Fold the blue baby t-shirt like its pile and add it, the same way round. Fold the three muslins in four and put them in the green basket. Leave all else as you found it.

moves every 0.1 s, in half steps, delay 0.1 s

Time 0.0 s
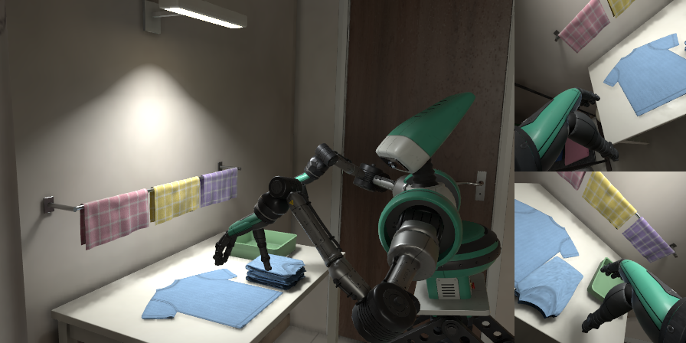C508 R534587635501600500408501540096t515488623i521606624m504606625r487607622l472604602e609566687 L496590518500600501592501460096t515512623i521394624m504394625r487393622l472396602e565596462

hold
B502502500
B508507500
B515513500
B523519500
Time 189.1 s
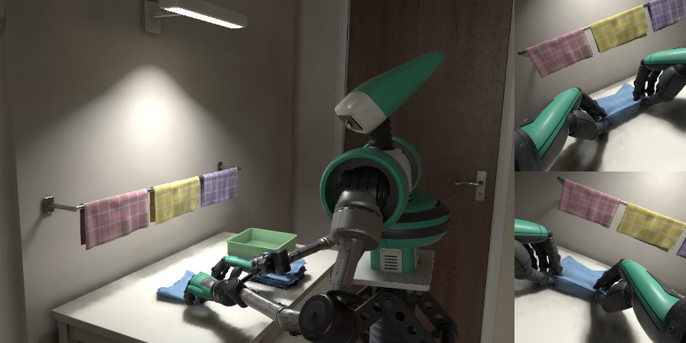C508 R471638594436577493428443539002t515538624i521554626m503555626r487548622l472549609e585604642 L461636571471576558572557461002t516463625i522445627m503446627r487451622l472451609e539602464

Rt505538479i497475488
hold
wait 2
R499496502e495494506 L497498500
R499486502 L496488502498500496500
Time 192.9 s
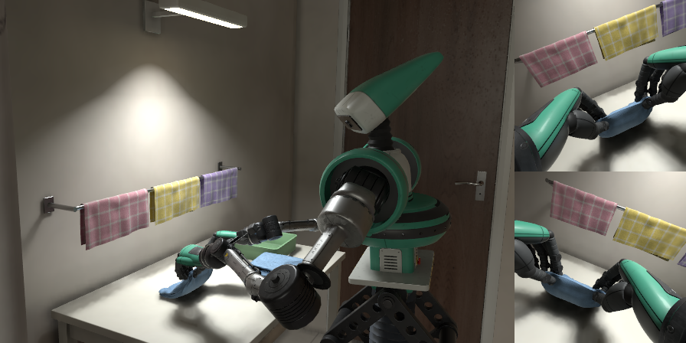C508 R467619596447584487421457543001t516538624i522554626m503555626r487547622l472549609e577596648 L455618574482584552579543457002t516464625i520445627m504448627r487453622l472451609e518587460

R486476507497498492500 L486478507495498493500
R486474507497498492500 L485476505497498492500
R486472507497498492500 L486474507497498492500
R489472506495498490500 L489472506495498490500
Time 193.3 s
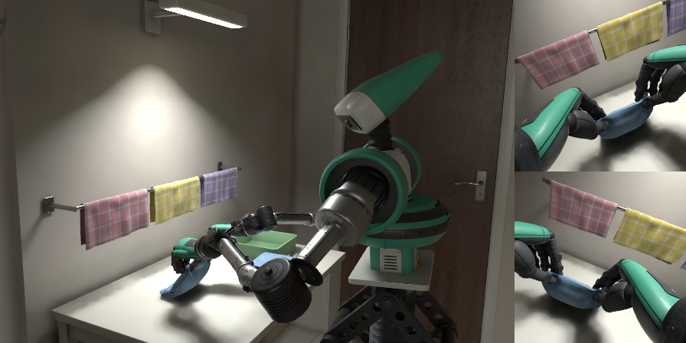C508 R464615598452586484418462543001t516538624i522554626m503555626r487547622l472549609e573594649 L453613575486586549582538457002t516464625i520445627m504448627r487453622l472451609e514584462

R489468506495498490500 L489470506495500490500
R489468506495498490500 L489468506495500490500
R490468505494498489500e478476507 L489468506494498489500
R492464506495498488500 L492466506493498486500
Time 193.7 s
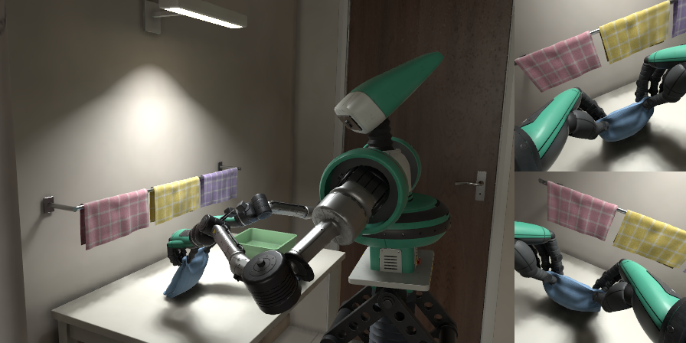C508 R462608599459589480415471543001t516538624i522554626m503554626r487547622l472549609e568589650 L450607576492589545585530457002t516464625i520445627m504448627r487453622l472451609e508581466

R495464506495500488500m502487494 L493464505493498486500
R496462505493500486500 L496462505493500486500
R499458504492500485500 L499460504493500486500
R503454505492500485500 L502454504492500485500e474476520
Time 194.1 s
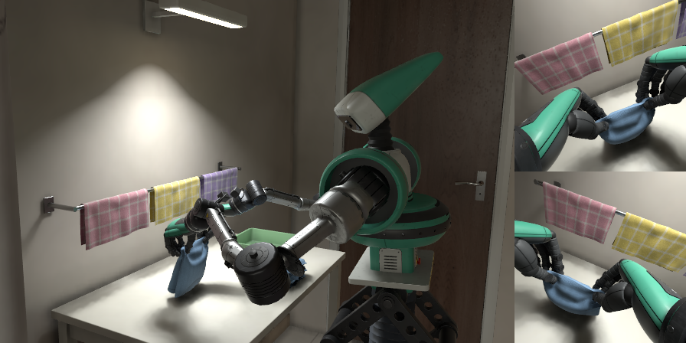C508 R461601600468591475412481544001t516538624i522553626m503554626r487547622l472549609e564584650 L449599577501591541588519456002t516464625i520445627m504448627r487453622l472451609e504577470

R508452507493500483500 L505450507493500483500e475474523
R509450508492500482500t505539479 L509448508492500482500t501476490i500516494m500509495e474474527
R511448509490500481500 L512448508492500482500t501477491i500515494
R516452509490498481500 L515452510490500481500m501508496
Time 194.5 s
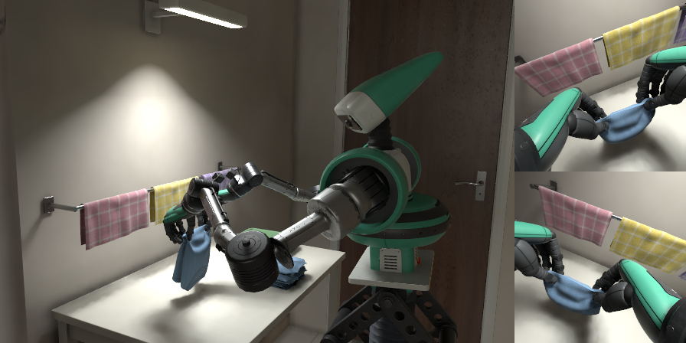C508 R463591601478593469411494545001t515538624i522553626m503554626r487547622l472549609e559579651 L451589578512593536589506455002t516464625i521446627m504448627r488453622l472451609e498572475

R518456510492498482500 L516456512492500482500m501508496
R519466511493500483500 L519466511490500484500
R519476511493500483500 L521476510492500485500
R525484511493500486500 L524484513493500486500
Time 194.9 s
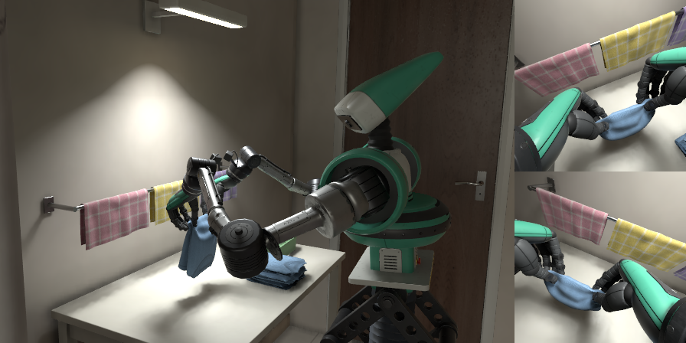C508 R466583603489593464411506545001t515538624i522553626m503554626r487547622l472549609e557576651 L455582580522593530589493455002t516464625i521446626m503448626r488453622l472451609e495569481

R529488512493500486500 L528488514493500486500
R535492515495500488500 L535490515495500488500
R539492516495500488500 L541492514494500489500
R545494515495498488500 L545492515494500489500
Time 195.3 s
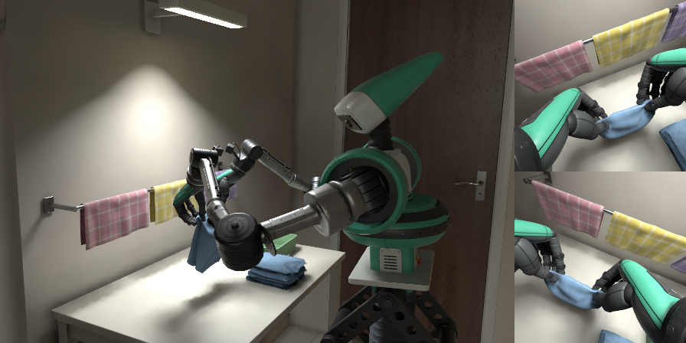C508 R473580606498591460412518544001t515538624i522553626m503554626r487547622l472549609e559574654 L462579583532591526588482456002t516464625i521446626m503449626r488453622l472451609e493568487

R549492517495498488500e523496523 L548492515494500489500i499514495
R552492516495500488500 L554492518495500488500
R554492518495500488500 L556492517496500489500
R556496517494498489500 L556494517495500490500
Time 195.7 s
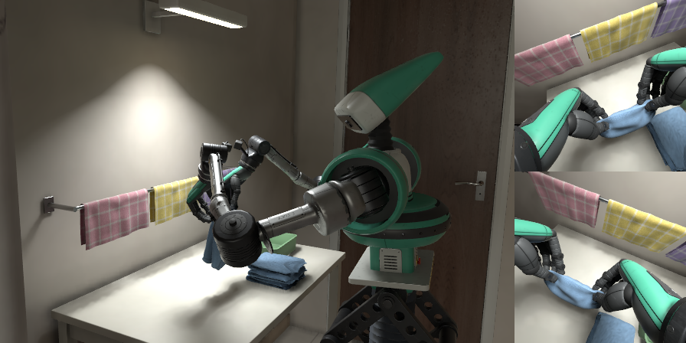C508 R483579608505590457414526543001t515538624i522553626m503554626r487547622l472549609e563574657 L471578586538590522586474457002t516464625i523446627m503448626r488453622l472451609e492567490

R558496519495498490500 L558494519495500490500
R558496519495500490500e542486534 L559496517495500490500
R558496516495500490500e545478537 L559496517495500490500
R558498516495498490500e543484530 L558496516495500490500
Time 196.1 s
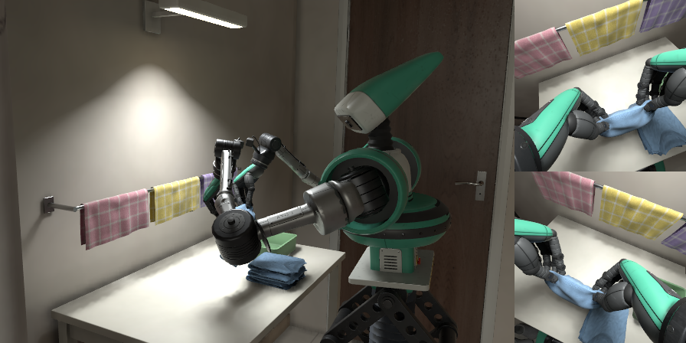C508 R495578612511588453415533542001t515538624i522553626m503554626r487547622l472549609e571574662 L484577589544588519585467458002t517464625i523447627m503448626r488453622l472451609e492568494

R555498516495498490500e544484528 L556496517497500492500
R552498516497500492500e546476529 L552498516497500492500
R549496517497500492500e544478525 L551498515497500492500e497496521
R548498515497500492500 L548498515497500492500e495486514
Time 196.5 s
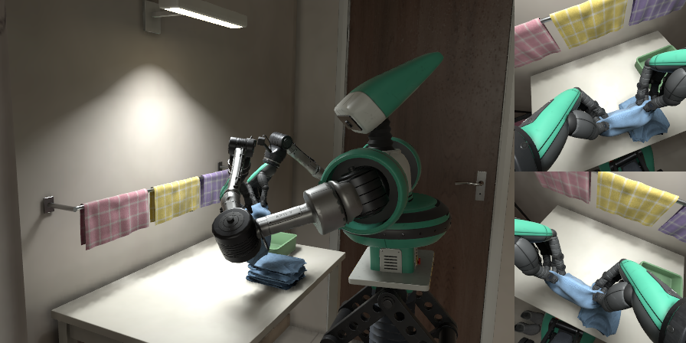C508 R507578615516585451417539541001t515538624i522553626m503554626r487547622l472549609e581570669 L495576592549586517583461460002t516464625i523447627m503448626r488453622l472451609e491569499

R543500514497498492500 L543500514497500492500e494478510
R542502513497498492500 L541500514497500492500e495484514
R539502513497500492500 L539500513497500495500
R536500513497500492500 L538500512497500495500
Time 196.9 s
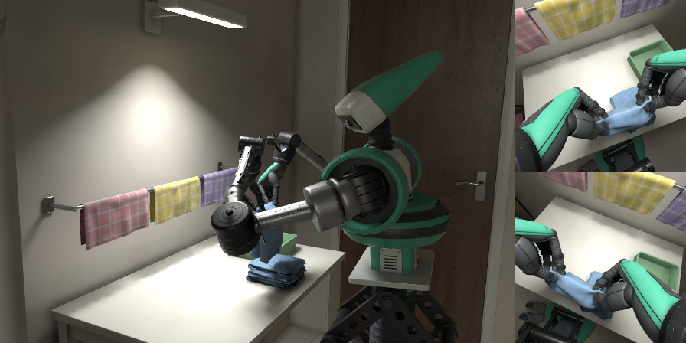C508 R516578617521583449419545539001t515538624i522553626m503554626r487547622l472549609e590568672 L505576595554583515580455461002t516464625i523447627m503448626r488453622l472451609e490565502

R536500513498500493500 L538500512498500493500e498492517
R535500512497500495500 L538500512498500493500e494480510
R533502510497500495500 L533500510497500495500e495482512
R532502509497498495500 L532502509497500495500
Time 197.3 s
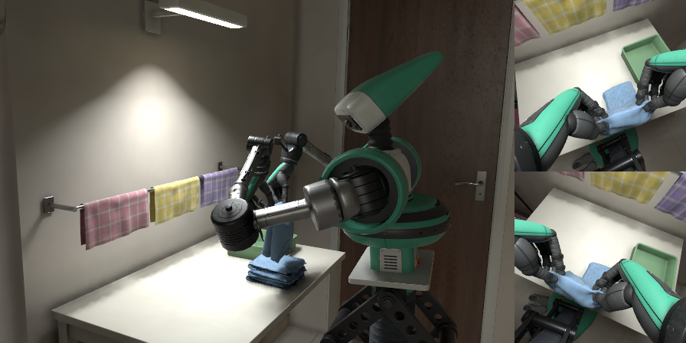C508 R524578620524581447422549539001t515537624i522553626m503554626r487547622l472549609e598566674 L513576597557581513578451462002t516464625i523447627m503448626r488453622l472451609e490563506

R532500509498500493500 L530500511498500496500
R529502509 L529502509498500496500
R528502511498500496500 L527500508498500496500
R526502510498498496500 L526502507498500496500
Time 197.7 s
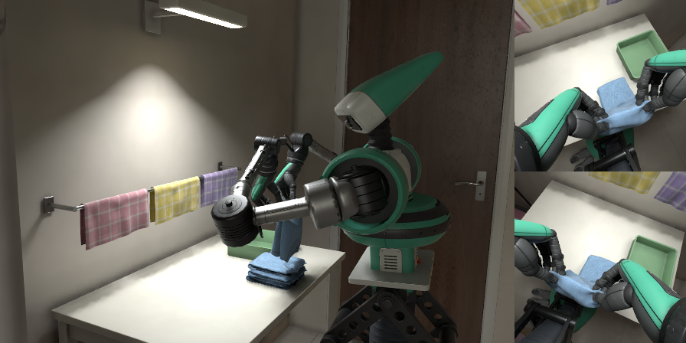C508 R532578622528579446424552538001t515537624i522553626m503554626r487547622l472549609e607562675 L520577599560579512577447463002t516464625i523447627m503448626r488453622l472451609e490563510

R525500508498500496500 L523502507498500496500
R522502506498500496500 L520502507
R520502504498500496500 L520500507500500497500
R519502506 L519500506500500497500
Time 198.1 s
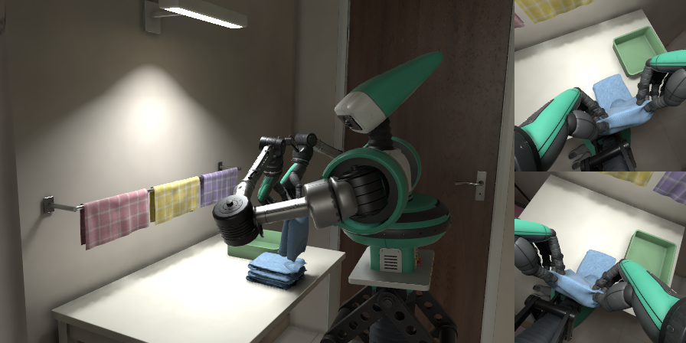C508 R536579623529578445425555537001t515537624i522553626m503554626r487547622l472549609e612559676 L525577601562578511576445464002t516464625i523447627m503448626r488453622l472451609e490564513

R516500506498500499500 L517502504498502496500
R510500504498500499500 L511502502
R504500501 L504500501500500500500
hold
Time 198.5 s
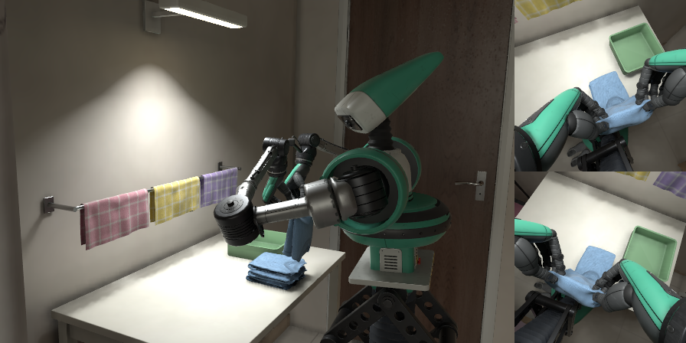C508 R540579624531577444426556536001t515537624i522553626m503554626r487547622l472549609e617555676 L528578602563577510574444463002t516464625i523447627m503448626r488453622l472451609e491564515

hold
hold
hold
hold
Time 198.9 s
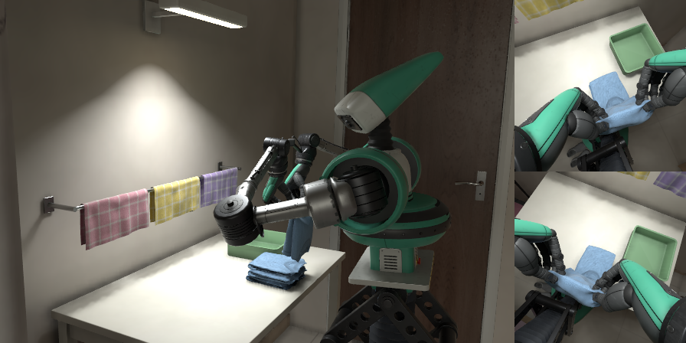C508 R539579624531577444426556536001t515537624i522553626m503554626r487547622l472549609e617555676 L528578602563577510574444464002t516464625i523447627m503448626r488453622l472451609e491564515

hold
hold
hold
hold
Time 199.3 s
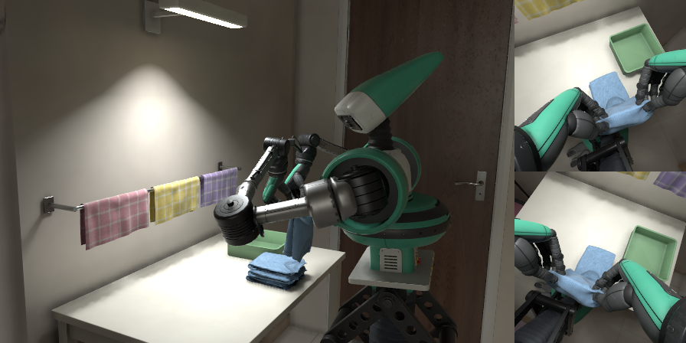C508 R539579624531577444426556536001t515537624i522553626m503554626r487547622l472549609e617555676 L528578602563577510574444463002t516464625i523447627m503448626r488453622l472451609e491564515

hold
hold
hold
hold
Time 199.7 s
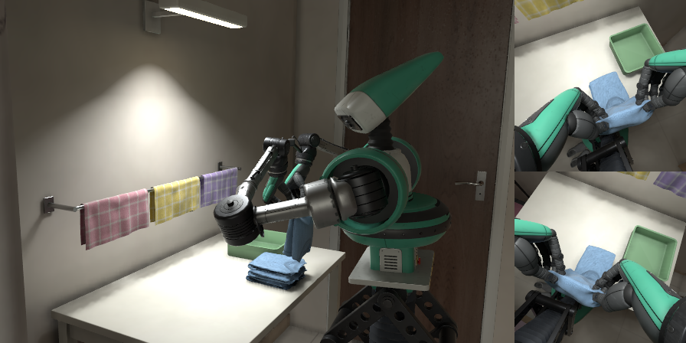C508 R539579624531577444426556536001t515537624i522553626m503554626r487547622l472549609e617555676 L528578602563577510574444464002t516464625i523447627m503448626r488453622l472451609e491564515

R504504498 L504504498498500499500
R505510497500500497500 L505510497498500496500
R508514497498500496500 L508514497498500496500
R508514497498500496500 L507514495498500496500
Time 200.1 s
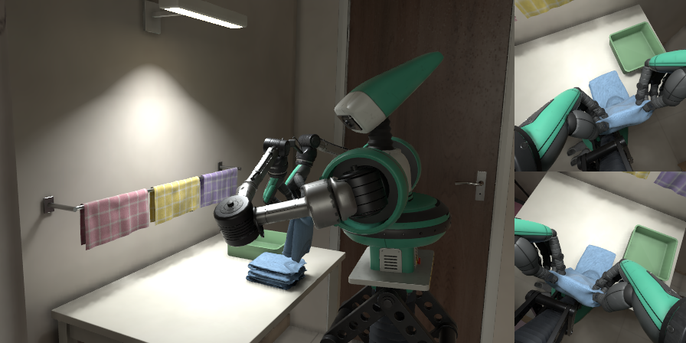C508 R540580624531577444426557536001t515537624i522553626m503554626r487547622l472549609e618554675 L529579601564576510574443464002t516464625i523447627m503448626r488453622l472451609e491565515

R507516498498500496500 L507516495498500496500
R505518497497500495500 L507518495498500496500
R505518497497500495500 L505518497498500496500
R505520497498500496500 L505520497498500496500
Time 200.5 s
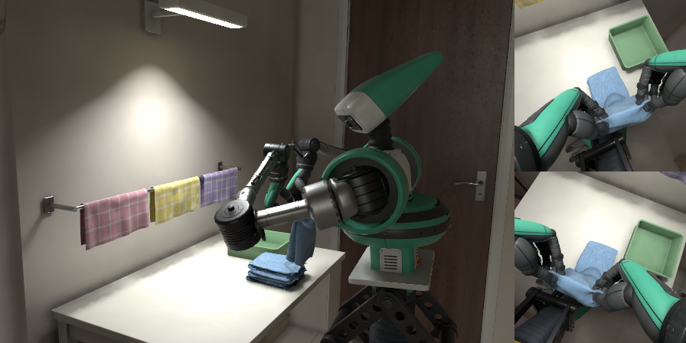C508 R542583623534575443428560535001t515537624i522553626m503554626r487547622l472549609e620554675 L530582601566575509572440465002t516464625i523447627m503448626r488453622l472451609e492567514

R504522498498500496500 L504522498497500495500
R501522498497500495500 L501522498497500495500
R500524500498500493500 L500524500497500495500
R499526502498500493500 L498526499497500495500
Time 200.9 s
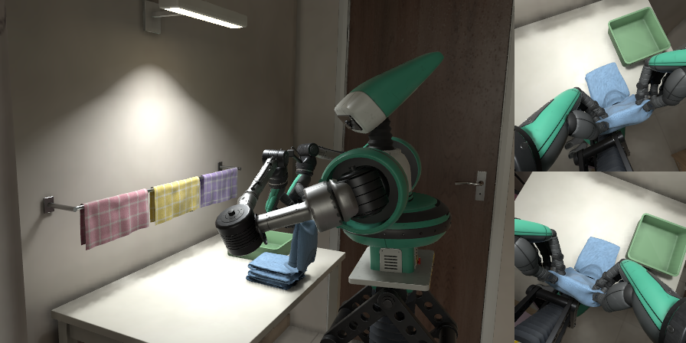C508 R542588623536572441430563534001t515537624i522553626m503554626r487547622l472549609e620554675 L531586600569572507570437466002t516464625i523447627m503448626r488453622l472451609e492570513

R496528502497500495500 L496528502497500495500
R492528503497500495500 L492528503497500495500
R489524506497500495500 L489526506498500493500
R486518507498500496500 L486520507497500495500
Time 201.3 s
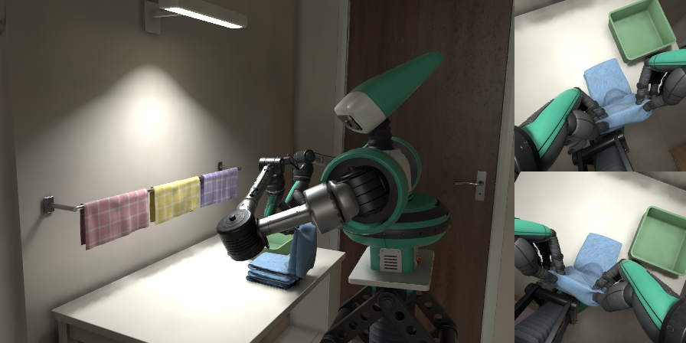C508 R541594623540569439433567532001t515537624i522552626m503554626r487547622l472549609e617560675 L530593601572569505567433467002t516464625i523447627m503448626r488453622l472451609e494573511

R481514510500500494500 L482514508498500496500
R477510512498500496500 L477508512498500496500
R473508513498500496500 L473506513
R470506516500500497500 L470506516498500496500
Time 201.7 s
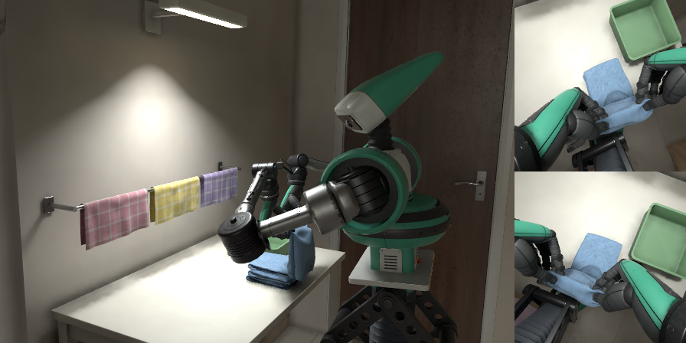C508 R538597625542567438435569531001t515537624i522552626m503554626r487547622l472549609e613564674 L527595602574567505565431468002t516464625i523447627m503449626r488453622l472451609e494574512

R468506515498500496500 L470508516
R470506516 L470508516500498497500
R473510513500500497500 L471510515498498499500
R474512512500500497500 L473510513497500497500
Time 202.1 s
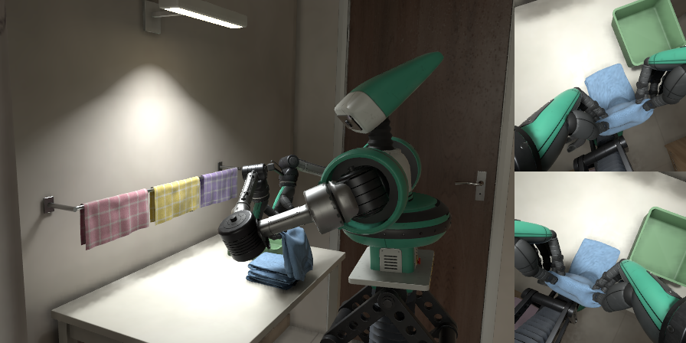C508 R531598629544565438437572531001t515537624i522552626m503554626r487547622l472549609e605570673 L520597606576565504563429469002t516464625i523447627m503449626r488453622l472451609e494573515

R475514513 L474514512
R475514513498500499500 L477516512500500497500
R475516513500500497500 L477518512
R475518513500500497500 L477518512
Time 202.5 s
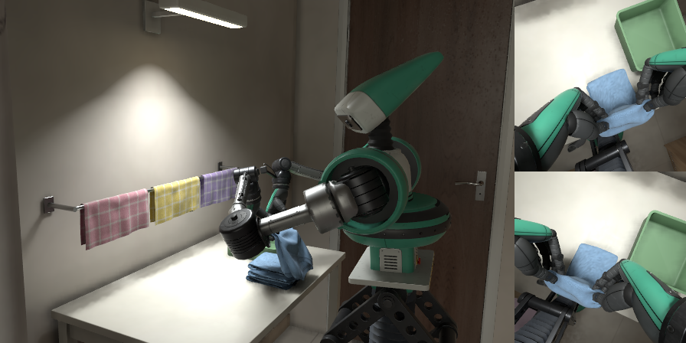C508 R526601632545564437438573530001t515537624i522552626m503554626r487547622l472549609e600573671 L515600609577563503561427470001t516464625i523447627m503449626r488453622l472451609e495573517

R477518512498500499500 L477518512498500499500
R480518511498500499500 L480518511
R481518510500500497500 L481518510500500497500
R481518510500500497500 L481518510500498497500
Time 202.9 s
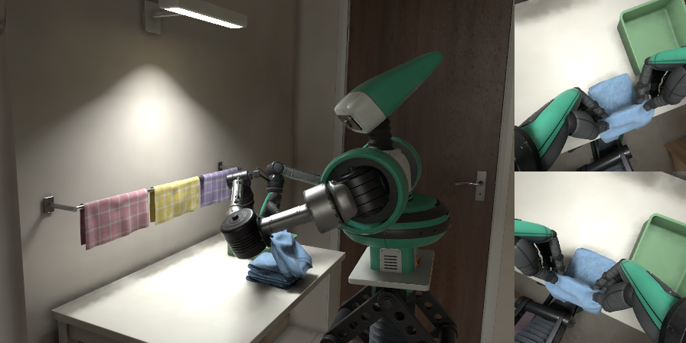C508 R521605634546562437440574529001t515537624i522552626m503554626r487547622l472549609e595575670 L510604612578563503560426470001t516464625i523447627m503449626r488453622l472451609e495573519

R482518508500502497500 L482518508
R482516508 L482516508498500499500
R484516510498500499500 L485516508497500497500
R485516508498500499500 L485516508
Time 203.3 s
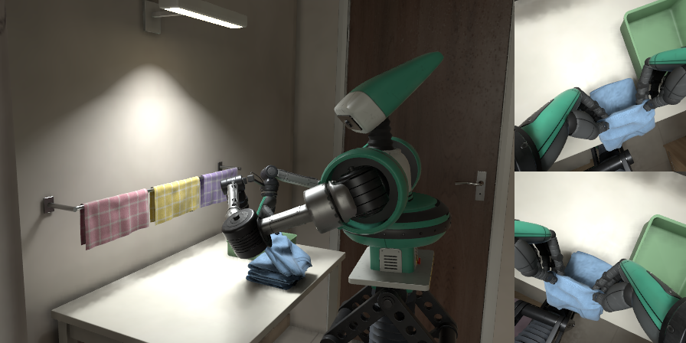C508 R517609636547561436441575529001t515537624i522552626m503554626r487547622l472549609e592577669 L506608614579561502559425471001t516464625i523447627m503449626r488453622l472451609e496574522

R486516507500500497500 L486518507498500499500
R486516507500500497500 L488516505500500497500
R488514505 L489514506
R489514506498500499500 L489514506
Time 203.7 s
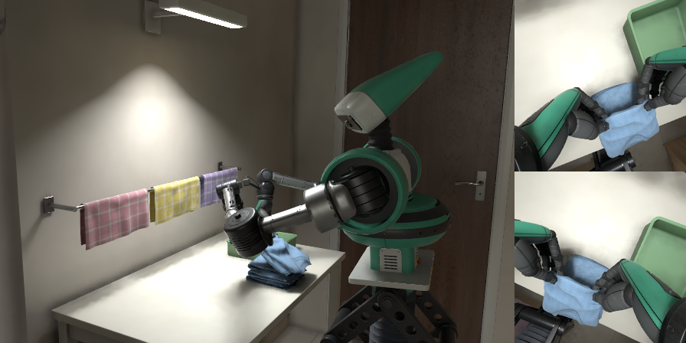C508 R515612638548560436442577528001t515537624i522552626m503554626r487547622l472549609e589578668 L504611615580560502558423472001t516464625i523447627m503449626r488453622l472451609e497574524

R490512505 L490514505498500499500
R492512503498500499500 L492512503
R492512503500500497500 L492510503498500499500
R493510505 L493510502
